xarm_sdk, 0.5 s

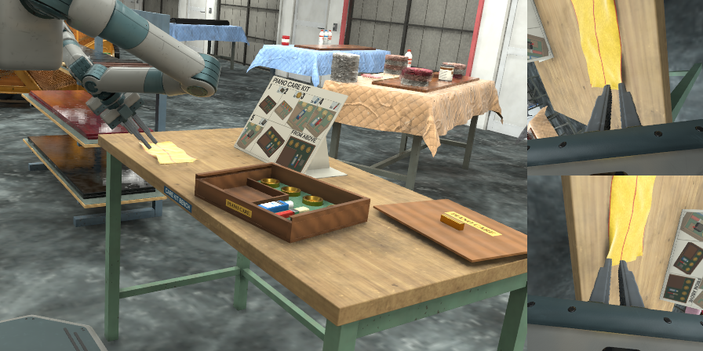R 428 23 67, 65 -7 -76, 75 -11 65, 13. L 450 227 66, 65 -6 -76, -76 7 -65, 13. Base. Camera -317 -1676 526, 55 79 -28, 83 -55 9
right.set_servo_cartesian([428.1, 23.4, 66.8, 139.5, -1.2, 82.4])
right.set_gripper_position(88)
left.set_servo_cartesian([450.0, 227.4, 66.5, -139.6, 0.0, -95.6])
left.set_gripper_position(89)
base.move(0.0, 0.0, 0.0)

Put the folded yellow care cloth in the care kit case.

right.set_servo_cartesian([445.9, 18.4, 86.8, 158.5, 0.1, 83.9])
left.set_servo_cartesian([465.4, 223.5, 85.8, -158.5, 0.0, -95.7])
base.move(-0.1, 0.2, 0.0)
